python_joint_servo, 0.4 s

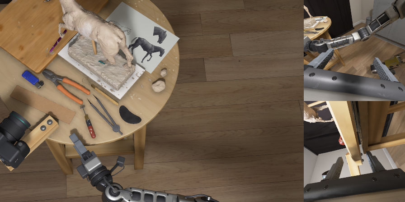R joints 51 0 -39 58 -51 -47 -14, 739 -108 849, 97 -23 0, 0 0 -100, 64. L joints 34 45 -11 135 -77 75 -38, 328 80 939, 10 -90 -43, -95 4 -32, 110. Torso joints 235. Camera 299 119 2293, 22 -31 -92, -76 -64 4
right.servo_j([0.894, -0.008, -0.683, 1.005, -0.890, -0.828, -0.238])
right.gripper.move(0.064)
left.servo_j([0.598, 0.783, -0.197, 2.350, -1.340, 1.311, -0.655])
left.gripper.move(0.110)
torso.move(0.235)

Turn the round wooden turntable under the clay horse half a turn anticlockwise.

right.servo_j([0.902, -0.008, -0.678, 0.984, -0.893, -0.813, -0.228])
